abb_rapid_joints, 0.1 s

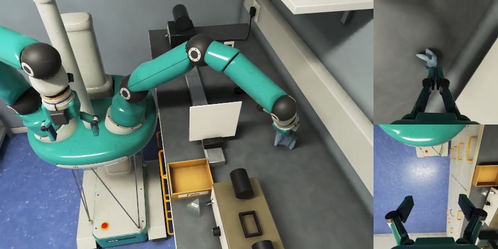R joints -49 27 78 -13 90 51, 368 51 269, 0 0 -100, 0 100 0, 96. L joints 48 27 72 -49 66 6, 305 719 96, -30 43 -85, -49 70 53, 2. Torso joints 535. Camera 872 263 823, -66 11 -74, 16 99 1
T_ROB_R: MoveAbsJ [-48.9,26.9,78.3,-13.0,90.1,50.6], vmax, fine, tool0;
T_ROB_R: g_MoveTo 96.0;
T_ROB_L: MoveAbsJ [47.8,26.7,71.9,-49.5,66.0,5.5], vmax, fine, tool0;
T_ROB_L: g_MoveTo 2.3;
Set_torso [535.1];

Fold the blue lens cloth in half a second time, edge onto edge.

T_ROB_L: g_MoveTo 0.0;
